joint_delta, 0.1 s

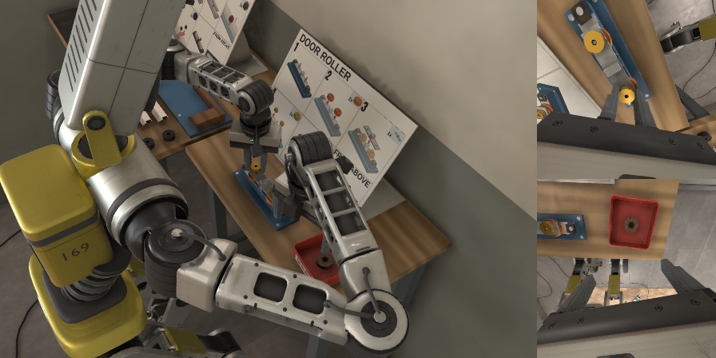R joints 82 56 -69 132 -83 104 63, 315 -193 162, -1 0 -100, 22 -98 0, 110. L joints 71 28 -77 111 76 -100 125, 379 69 72, 0 0 -100, -71 70 0, 24. Torso joints 347. Base. Camera -83 -646 970, 38 55 -74, 83 -56 1

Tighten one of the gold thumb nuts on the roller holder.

L497500498499496503499494
